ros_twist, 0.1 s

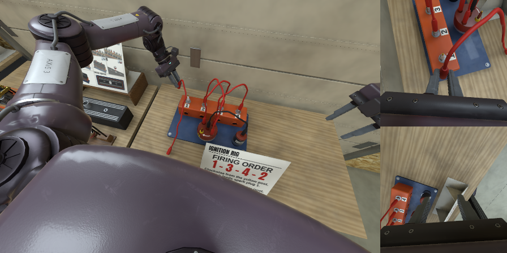R 467 -319 1161, -8 12 -99, -82 -57 0, 54. L 573 280 1020, -8 -50 -86, -98 21 -3, 16. Base. Camera 117 25 1516, 44 18 -88, 38 -93 0

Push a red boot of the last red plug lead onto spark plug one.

right_twist: {linear: {x: 0.000, y: 0.000, z: 0.000}, angular: {x: 0.00, y: 0.00, z: 0.00}}
right_gripper: {position: 0.054}
left_twist: {linear: {x: -0.011, y: -0.080, z: 0.003}, angular: {x: -0.36, y: 0.11, z: 0.31}}
left_gripper: {position: 0.000}
cmd_vel: {linear: {x: 0.000, y: 0.000}, angular: {z: 0.00}}
